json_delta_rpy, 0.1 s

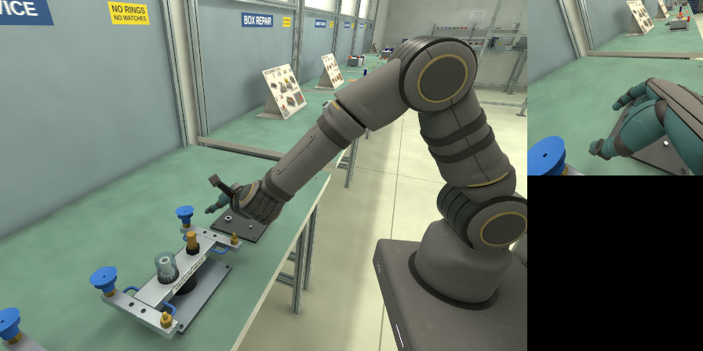R 562 -112 923, 78 -16 -61, -21 -98 -1, 34, tips 13 7 105, 13 72 105, 5 36 62. Base. Camera 374 425 1301, 12 -87 -48, -99 -13 0

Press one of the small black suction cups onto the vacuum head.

{"arm": {"position": {"x": -13.5, "y": -15.8, "z": -6.7}, "rotation": {"roll": -0.1, "pitch": -0.3, "yaw": -2.1}, "grip": 0.43}}
